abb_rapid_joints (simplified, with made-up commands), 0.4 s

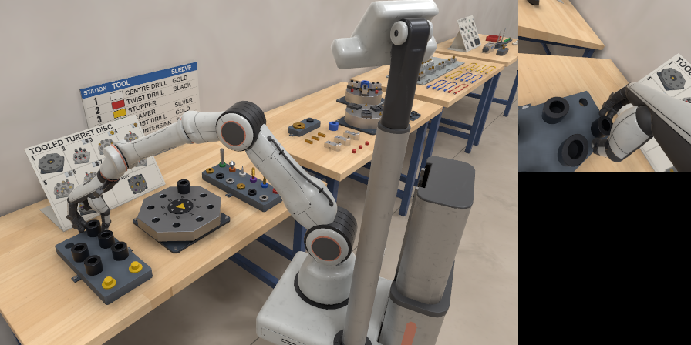R joints -6 37 81 3 31 -25, 803 118 59, -1 -1 -100, 97 25 -1, 55, tips 21 28 176, 34 104 178, 9 105 178, -14 57 94, -30 55 84. Torso joints 449. Base. Camera -131 803 855, 39 -78 -50, -89 -45 1
MoveAbsJ [-6.0,36.7,81.2,3.4,30.5,-24.9], v10, fine, tool0;
g_MoveTo 54.5;
Set_thumb [21.4,28.4,176.4];
Set_index [33.8,103.9,177.8];
Set_middle [9.1,104.6,177.8];
Set_ring [-14.4,57.4,94.0];
Set_little [-30.3,55.4,84.3];
Set_torso [448.9];
Set_base [0.0,0.0,0.0];

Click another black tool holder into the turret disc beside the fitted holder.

MoveAbsJ [-6.0,36.8,81.1,3.3,30.6,-24.9], v10, fine, tool0;
g_MoveTo 30.8;
Set_thumb [21.5,41.0,176.4];
Set_index [33.8,91.2,177.8];
Set_middle [9.1,90.5,177.8];
Set_ring [-14.6,57.5,93.1];
Set_little [-30.0,55.5,83.8];
Set_base [-0.1,-0.2,0.0];
